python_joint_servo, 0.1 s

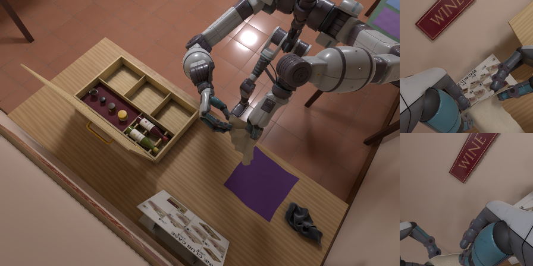R joints 80 21 -32 91 69 -41 73, 877 64 1321, 2 100 -5, 100 -2 0, 4, tips 21 46 153, 29 70 155, 6 70 155. L joints 148 33 -109 82 87 -74 45, 854 155 1356, 1 14 -99, -100 2 -1, 0, tips 22 -50 152, 30 -69 154, 6 -68 153. Torso joints 479. Base. Camera 1327 168 2197, -37 -18 -91, -59 81 8
right.servo_j([1.389, 0.365, -0.561, 1.583, 1.210, -0.721, 1.278])
right.gripper.move(0.004)
right.move_thumb(0.021, 0.046, 0.153)
right.move_index(0.029, 0.070, 0.155)
right.move_middle(0.006, 0.070, 0.155)
left.servo_j([2.589, 0.573, -1.900, 1.438, 1.520, -1.290, 0.785])
left.gripper.move(0.000)
left.move_thumb(0.022, -0.050, 0.152)
left.move_index(0.030, -0.069, 0.154)
left.move_middle(0.006, -0.068, 0.153)
torso.move(0.479)
base.move(0.000, 0.000, 0.000)

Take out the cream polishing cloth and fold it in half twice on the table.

right.servo_j([1.376, 0.393, -0.557, 1.616, 1.174, -0.730, 1.301])
right.gripper.move(0.010)
right.move_thumb(0.021, 0.042, 0.154)
right.move_index(0.029, 0.074, 0.155)
right.move_middle(0.006, 0.075, 0.155)
left.servo_j([2.590, 0.574, -1.894, 1.432, 1.525, -1.288, 0.751])
left.move_thumb(0.023, -0.059, 0.149)
left.move_index(0.030, -0.061, 0.151)
left.move_middle(0.006, -0.067, 0.153)
